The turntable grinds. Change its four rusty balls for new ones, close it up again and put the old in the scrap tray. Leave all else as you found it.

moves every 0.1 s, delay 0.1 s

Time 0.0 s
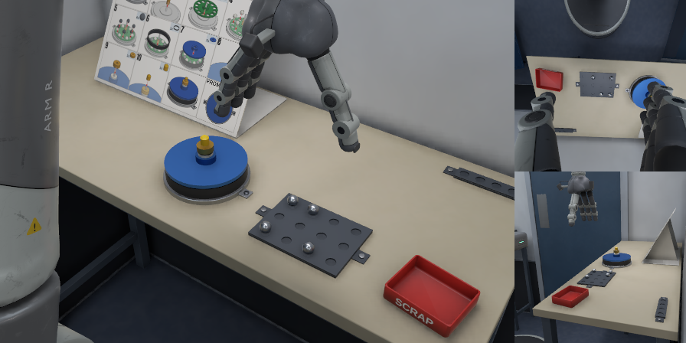C538 R512608420500600500419500559153t500408676i530590678m500590678r470590678e466509338

hold
Ri500503499r500503499
Ri500513494r500513494
Ri500520490r500520490
Ri500527483r500527483
Ri500521485r500521485
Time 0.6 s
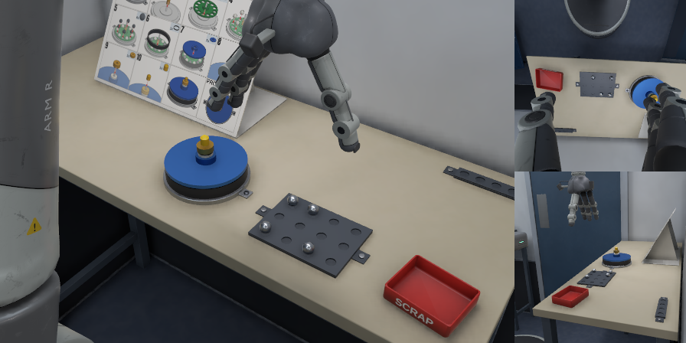C538 R512608420500600500419500559153t500408676i530606671m500590678r470606671e466509338

Ri500514489r500514489
Ri500507494r500507494
hold
Rt500501500m500499500
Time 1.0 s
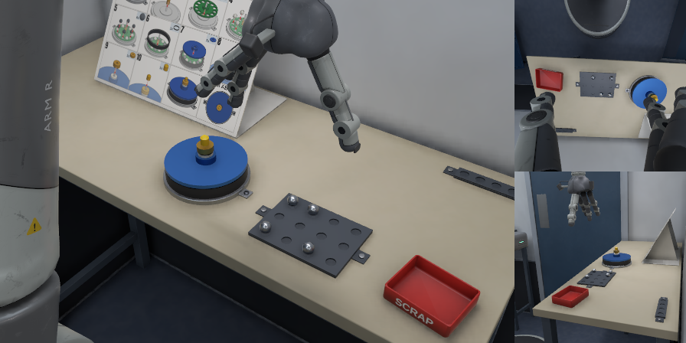C538 R512608420500600500419500559153t500407676i530624658m500590678r470624658e466509338

R497502504500502500500t500509500m500491500
R493506511500506500500t500512500m500488500
R487511520500511500500t500511499m500489499
R482515527500517500500t500509499m500490499
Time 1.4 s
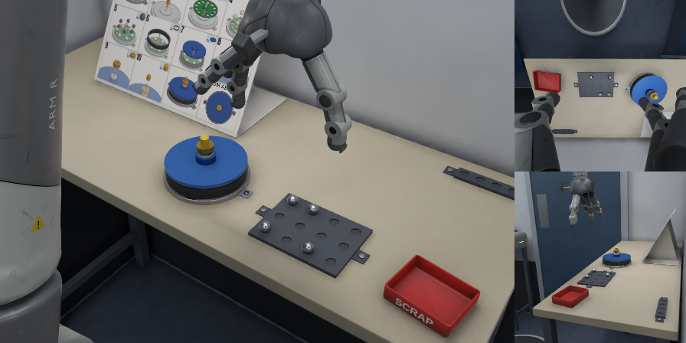C538 R510610423500600500423500564139t500417676i530624657m500579679r470624657e466510339

R479518531500524500500t500507500m500489500
R476520534500531500500t500507500m500488500
R475521537501535500500t500507500m500488500
R475521538501537500500t500507500m500488500
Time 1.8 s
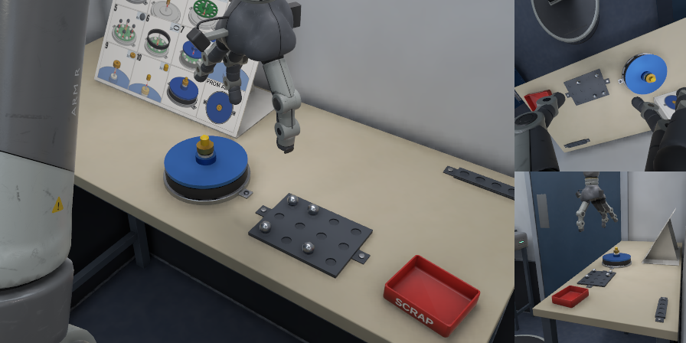C538 R501618438500600499455501589117t500426676i530624657m500566678r470624657e467513350

R476521537501538500500t500508500m500488500
R475521537501538500500t500508500m500488500
R475521537501536500500t500509500m500488500
R475521537501534499500t500509500m500488500
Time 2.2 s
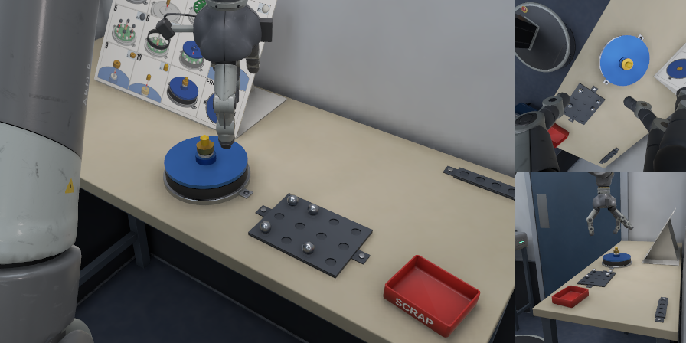C538 R490628454500600499512501599094t500434676i530624657m500551678r470624657e465520365

R478521533501529499500t500510499m500488500
R481521528501522500500t500510499m500488500
R487519521502514500500t500510500m500488500
R493516513502507500500t500511500m500488500
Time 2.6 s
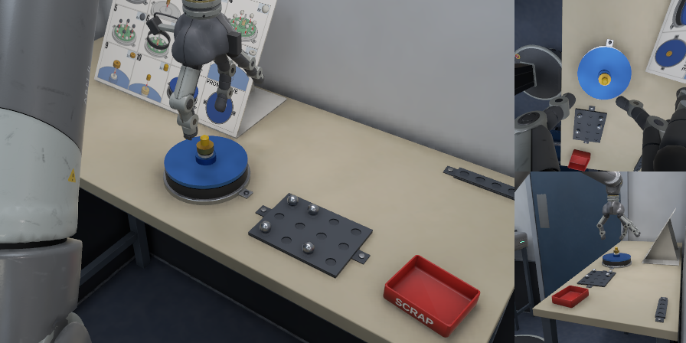C538 R480637468500600499550501587069t500445676i530624657m500537678r470624657e460530379

R496513506501503500500t500512500m500495500
R499511503t500512500m500495500
R500508501t500512500
Rt500512500
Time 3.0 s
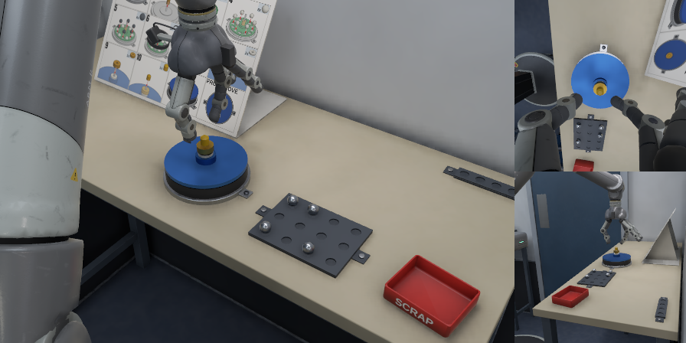C538 R479643471500600499554500584047t500458676i530624657m500528678r470624657e459534383

Rt500512500
R500499500t500506499i500498502m500489497r500498502
Rt500503500i500501500m500501500r500501500
R500504500t500506499i500499501m500494498r500499501
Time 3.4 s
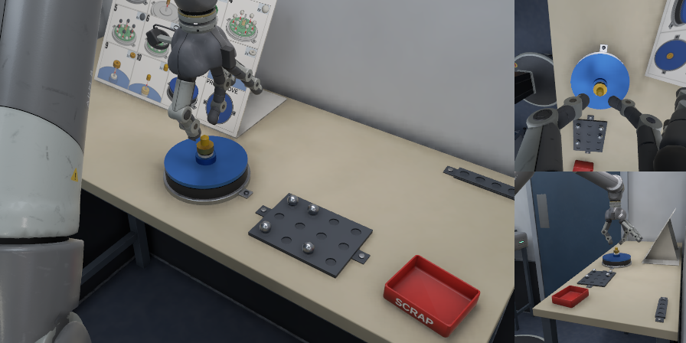C538 R479643471500600500554500584030t500469676i530624657m500522677r470624657e459534383

R500510500t500502500i500500499m500505501r500500499
R500514501
R500514501i500504496r500504496
R500511500i500505496r500505496
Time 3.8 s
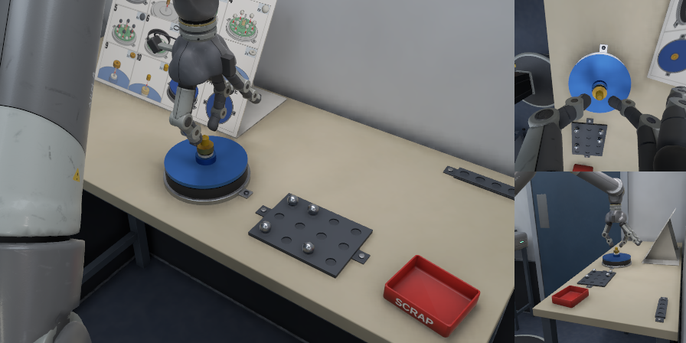C538 R479648471500600500554500584030t500472675i530620661m500525677r470620661e459535384

R500508500
R500505500
hold
hold
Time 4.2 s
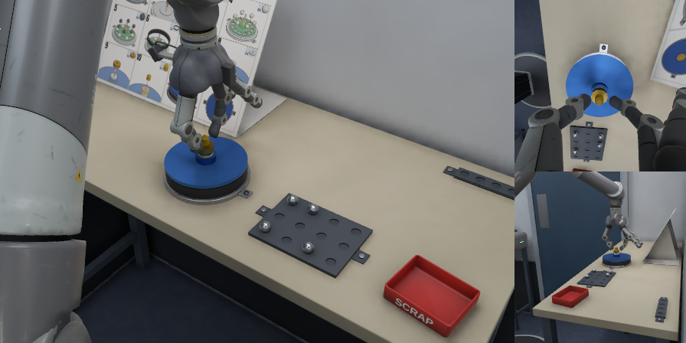C538 R479651471500600500554500584031t500472675i530625657m500526678r470625657e460537386

hold
Rt500504500m500496500
hold
Rm500496500
Rt500504500m500496500
Rt500504500m500496500
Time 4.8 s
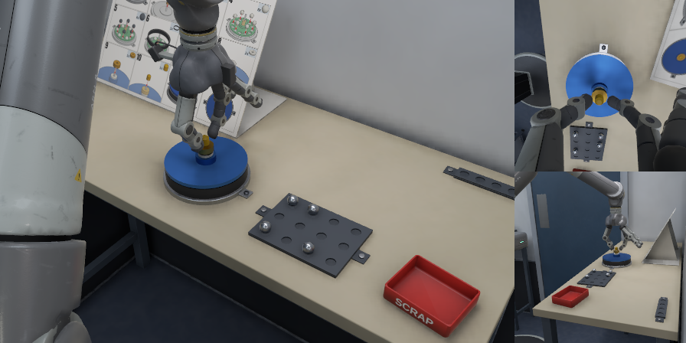C538 R479651471500600500554500584025t500475675i530625657m500522678r470625657e460537385

Rm500496500
Rt500504500m500496500
Rt500504500m500496500
Rt500499500m500496500
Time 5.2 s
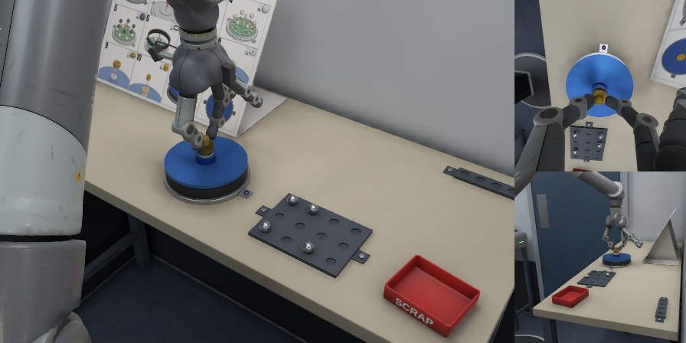C538 R479651471500600500554500584017t500478675i530625657m500518678r470625657e460537385

Rt500498500m500496500
Rt500503499i500499501m500497499r500499501
Rt500508498i500496503m500491496r500496503
Rt500512496i500492506m500485493r500492506
Rt500511496i500493506m500484493r500493506
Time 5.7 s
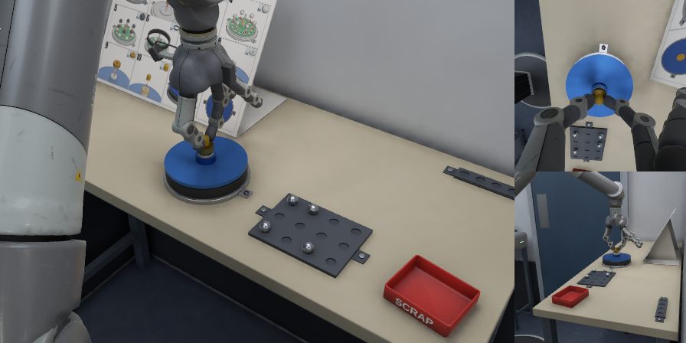C538 R479651471500600500554500584012t500479675i530624658m500515678r470624658e460537385

Rt500511496i500492506r500492506
Ri500492506r500492506
Ri500492506r500492506
Ri500492505r500492505
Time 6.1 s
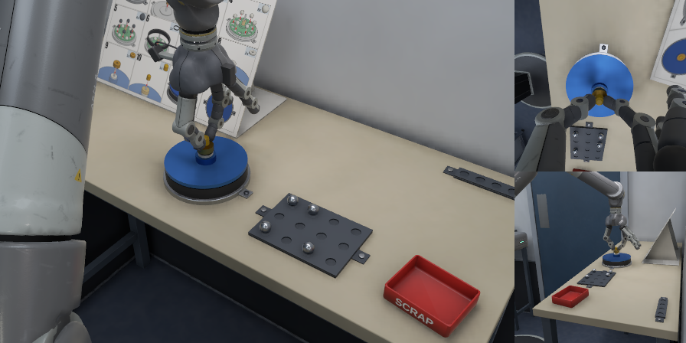C538 R479651471500600500554500584011t500480675i530613666m500514677r470613666e460537385

Ri500492505r500492505
Ri500493504r500493504
Ri500493504r500493504
R500498500
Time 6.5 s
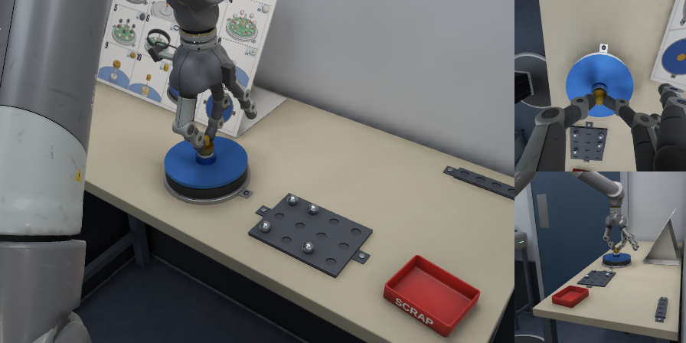C538 R479651471500600500554500584011t500480675i530604672m500514677r470604672e460537385

R500496500i500495502r500495502
R500493500
R500491500i500497501r500497501
R500490499i500497501r500497501
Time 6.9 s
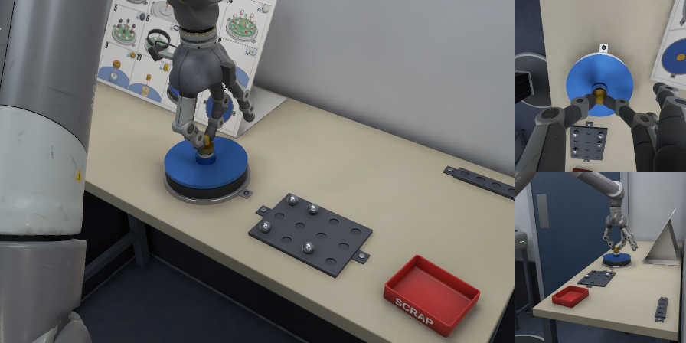C538 R479650471500600500554500584011t500481675i530598675m500514677r470598675e459536385

R500492499
R500494500
hold
hold
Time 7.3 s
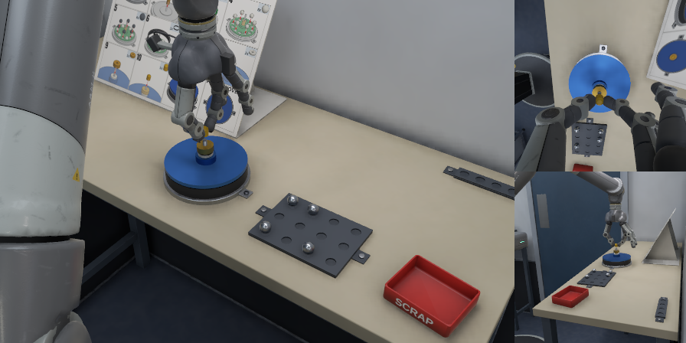C538 R478646471500600500554500584011t500481675i530595676m500514677r470595676e459535384

R502500500500502500500
R510499501500509500500
R519500503500518500500
R528506506500529501500
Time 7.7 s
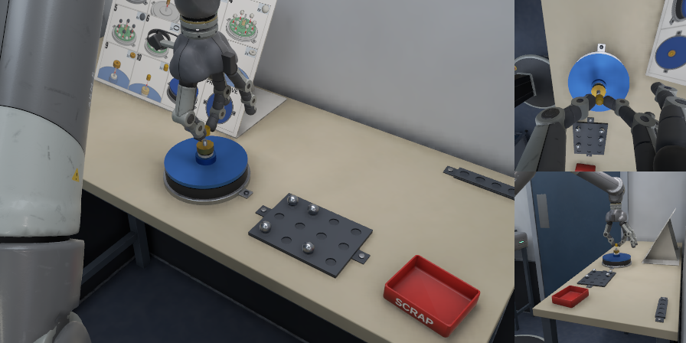C538 R480646472500600500559500581011t500481675i530595676m500514677r470595676e460535384

R533512507500538501500
R533515506500543500500
R530514506500544499500
R529514506501544499500e499518514
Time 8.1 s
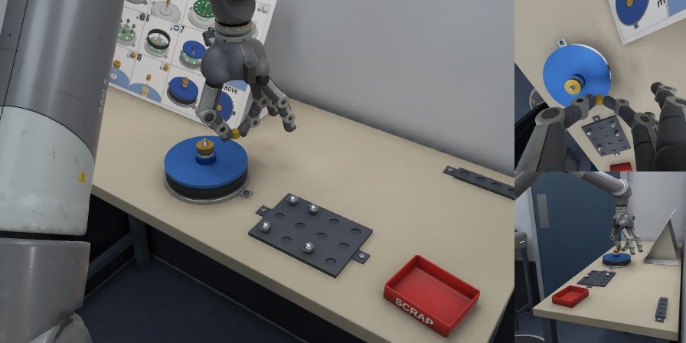C538 R494650474499600499593501538011t500481675i530595676m500514677r470595676e462542390

R529515506501544500500
R530518505500543500500
R530521505500541499500
R524523505501534499500
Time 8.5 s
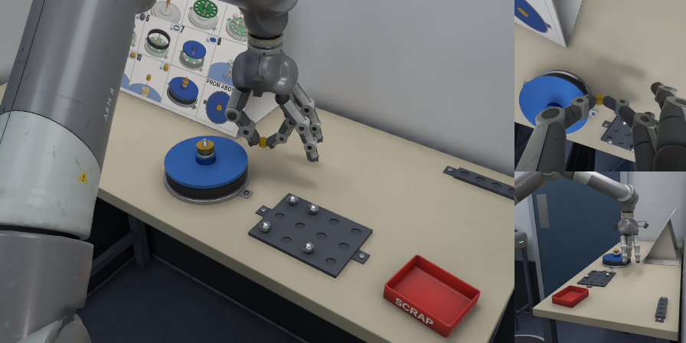C538 R507657477499600499596500471011t500481675i530595676m500514677r470595676e464551396

R516523503501524500500
R509518501501512500500
R503512500
R500508500
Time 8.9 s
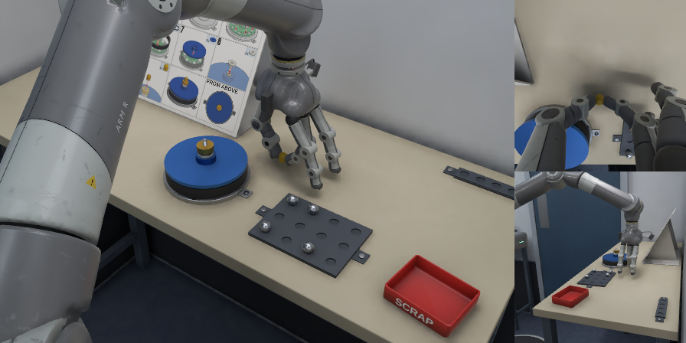C538 R515667478499600500578500437011t500481675i530595676m500514677r470595676e466560401

R500506500500500499500
R500504500
hold
hold
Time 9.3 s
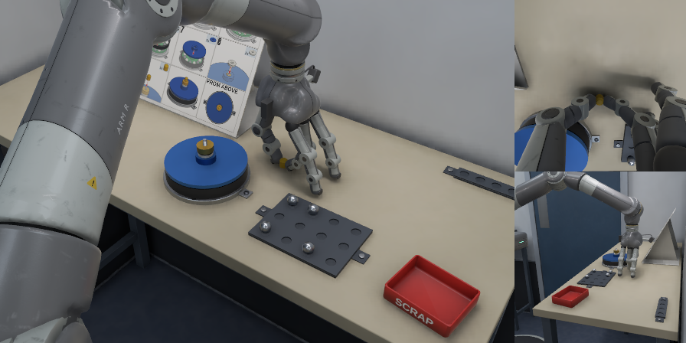C538 R515669478500600500578500437011t500481675i530595676m500515677r470595676e466561401

Rt500505498m500492497
R500500500t500500501m500499500
Rt500498500m500501500
Rt500497500m500502500
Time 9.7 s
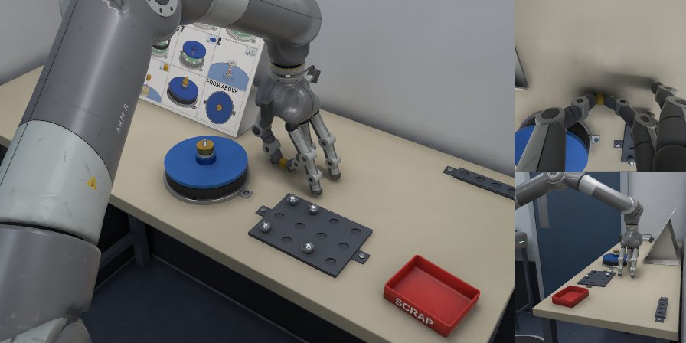C538 R515669478500600500578500437012t500481675i530595676m500516678r470595676e466561401

Rt500496500m500503500
Rt500491500i500508496m500509500r500508496
Rt500484500i500519490m500517500r500519490
Rt500483500i500520488m500517499r500520488
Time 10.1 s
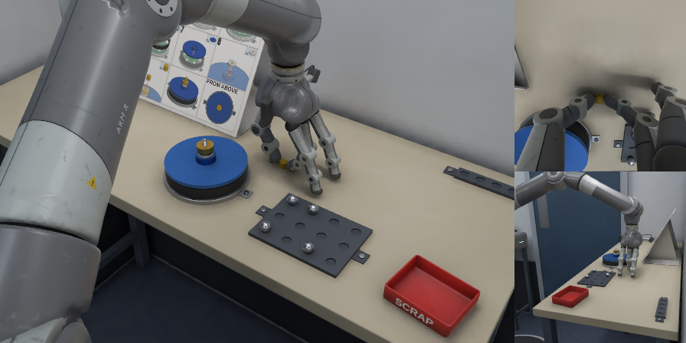C538 R515669478500600500578500437020t500477675i530596675m500520678r470596675e466561401

Rt500486500i500518488m500514499r500518488
Rt500490500i500512491m500505500r500512491
R500497500t500495500i500508493m500498501r500508493
R499492499t500503500i500504496m500495501r500504496
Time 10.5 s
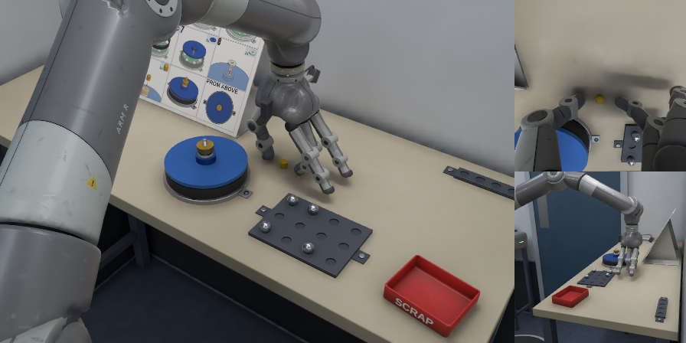C538 R515669478500600500578500437054t500460675i530620661m500537677r470620661e466561401

R496487499500503500500t500507500
R492483498500508500500t500507500
R487481497500518500500
R482480496500530500500
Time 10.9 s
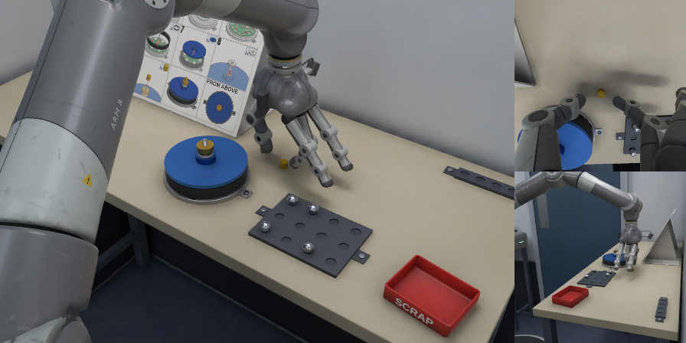C538 R513664478500600500574500433046t500463675i530624657m500532678r470624657e464558400

R479482496500538500500
R479485496499540500500
R480487496499540500500
R481489496500540500500
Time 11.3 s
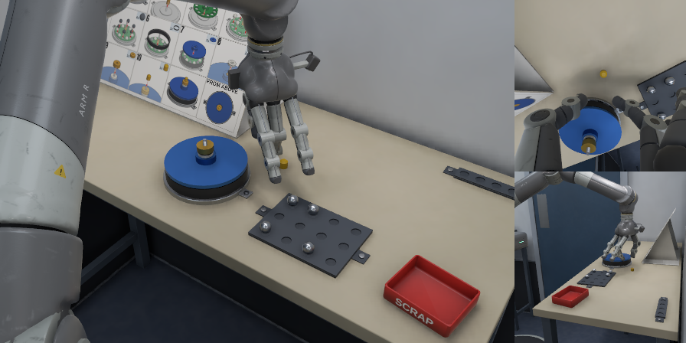C538 R504656476500600500529500404044t500465675i530624657m500532678r470624657e453553398

R481489496500541500500
R482489497499540500500
R481489497499540500500
R481489496500540500500
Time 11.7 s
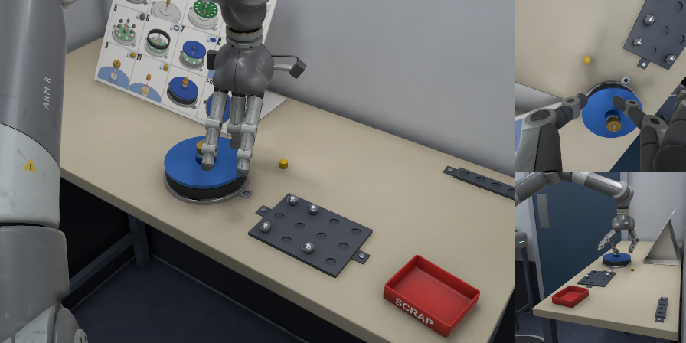C538 R496651474500600500466500406043t500465675i530624657m500532678r470624657e442552397

R479488495500540500500e471506498
R478488495499541500500e461519501
R478491495499536500500e454534505
R479495496499526500500e456547507
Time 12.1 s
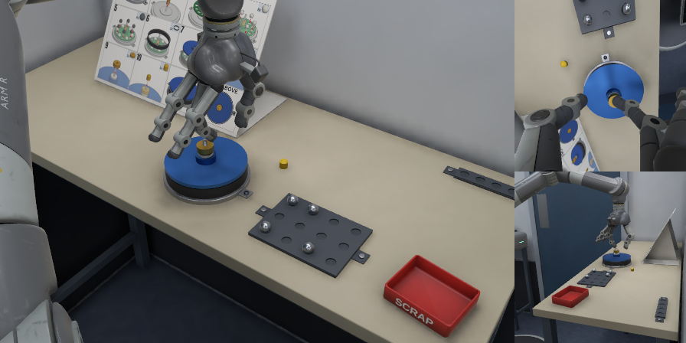C538 R487646472500600500417500445043t500465675i530624657m500532678r470624657e428555396

R482497497500519501500e464552507
R488502498500510501500e478540505
R493507499e490523503
hold
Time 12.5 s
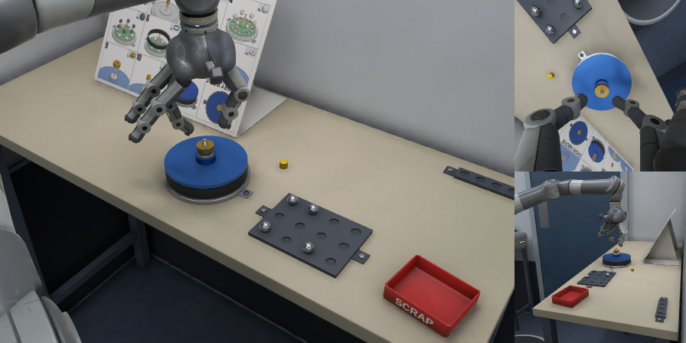C538 R479644471500600501404500473043t500465675i530624657m500532678r470624657e412575398

hold
R501500500500500500500
hold
R500502500
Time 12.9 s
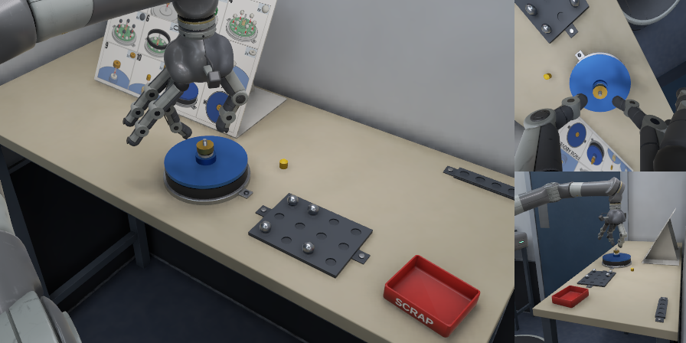C538 R478646471500600500404500473043t500465675i530624657m500532678r470624657e411577398

R500509499e497512502
R500516499e496522504
R500517500500499500500e496526504
R500515500e496526503
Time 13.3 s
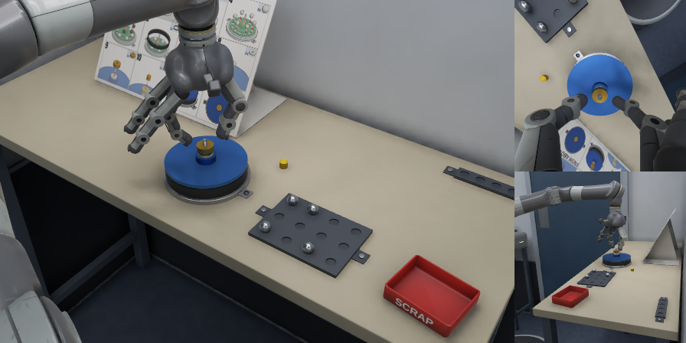C538 R478651471500600500404500473043t500465675i530624657m500532678r470624657e410582399

R500511500e498517502
R500508500
R500504499
hold
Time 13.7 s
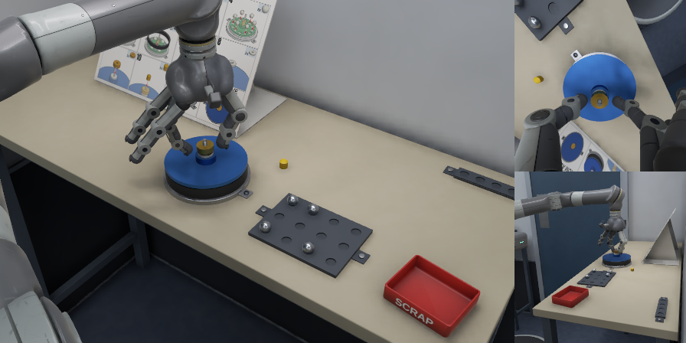C538 R478655471500600500404500472043t500465675i530624657m500532678r470624657e409590400

R500500500
hold
Rt500503500m500496500
Rt500504500m500495500
Rt500504500m500495500
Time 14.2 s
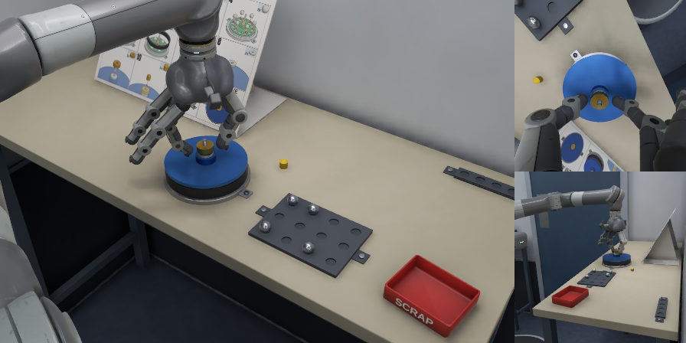C538 R478655471500600500404500472040t500467675i530624657m500530678r470624657e409590400

R500500500500499500500t500504500m500495500
Rt500504500m500495500
R500499500500498500500t500504500m500495500
R500499500500496500500t500504500m500495500
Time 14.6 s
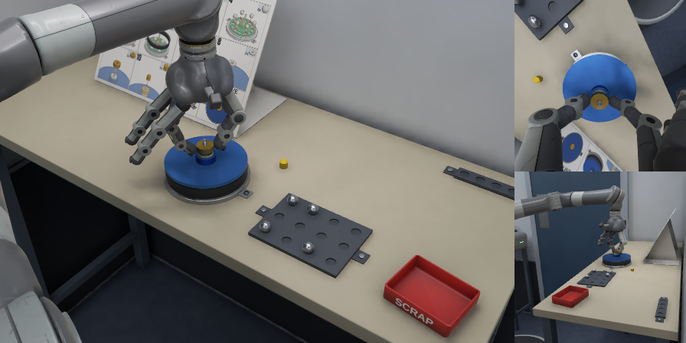C538 R478655471500600500404500471030t500471675i530624657m500524678r470624657e409590400

R500500499500490500500t500502500m500496499
R500500499500482500500t500507498i500496504m500488495r500496504
R501499499500467500500t500512496i500493506m500480492r500493506
R501499499500453500500t500514495i500493506m500479491r500493506
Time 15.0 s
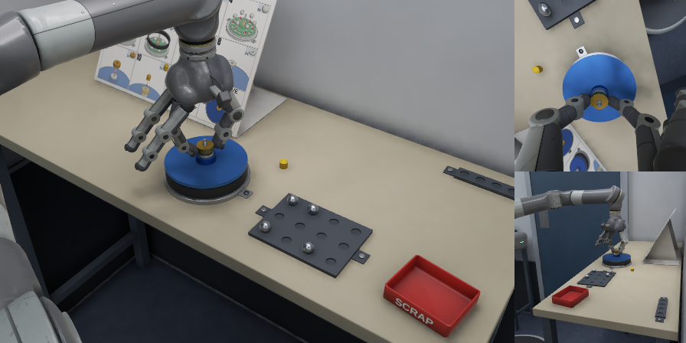C538 R478655471500600500414500450027t500472676i530623659m500522678r470623659e409587400

R501499499500448500500t500514496i500492506m500478492r500492506e505476497
R501499500500447500500t500514496i500492506r500492506
R501499500500447500500i500492506r500492506
R501499500501447500500i500492505r500492505
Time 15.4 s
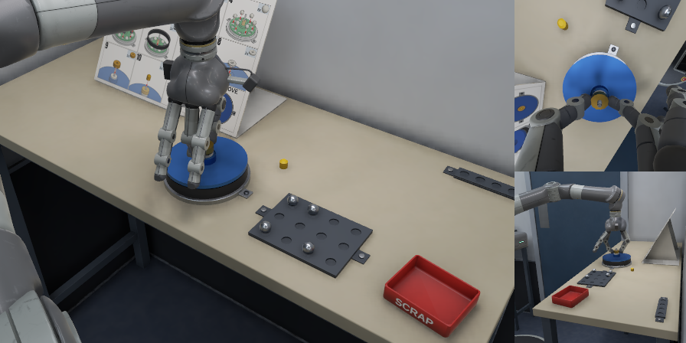C538 R478655471500600500477499403026t500473675i530613666m500522678r470613666e412576399

R501499500501447500500i500492505r500492505e509477495
R501499500500446500500i500492505r500492505
R501499501500446500500i500492505r500492505
R501499501501447500500
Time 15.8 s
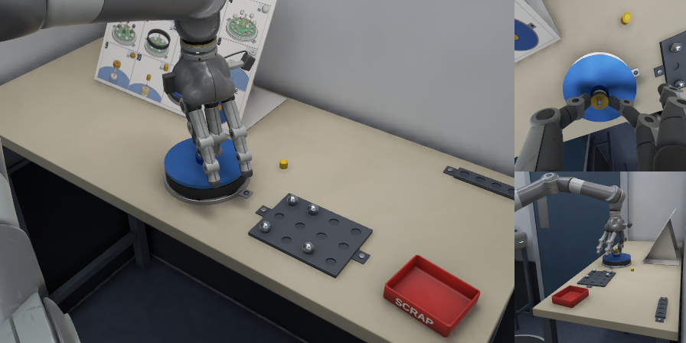C538 R478655471500600499556500417026t500473675i530603672m500522678r470603672e417565397

R501500501501447500500e513481495
R501500501500447500500
R500500501500447500500
R500500501500447500500
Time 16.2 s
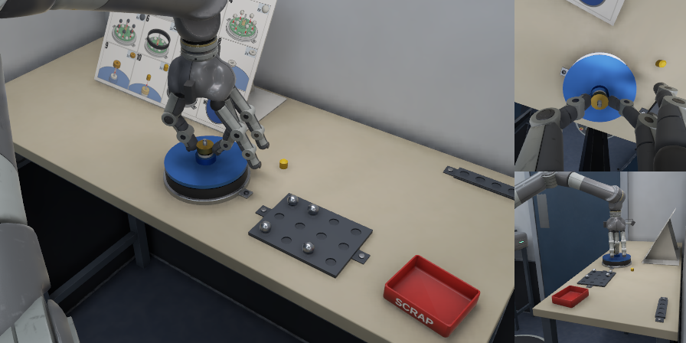C538 R479655471500600500599500486026t500473676i530599675m500522678r470599675e424556395

R500500501500447500500e517485496
R500500501500447500500
R500500501500447501500
R500500501500447501500e518488496
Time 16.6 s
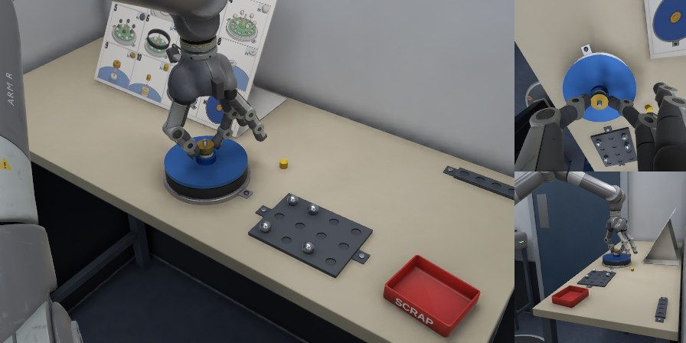C538 R479655471500600500577500563026t500473676i530599675m500522678r470599675e432549393

R499500500500447500500
R499500500500447500500
R499500500500447500500
R499500500500447500500e517493496
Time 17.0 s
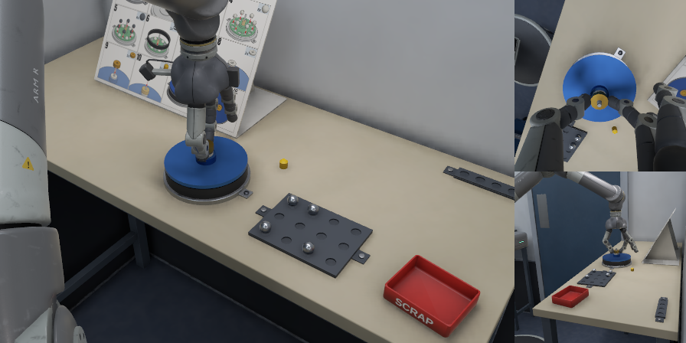C538 R478655471500600500506500600026t500473676i530599675m500522678r470599675e440543391

R499500500500447500500
R499500499500447500500
R500500499500447501500
R500500499499447500500e516497498
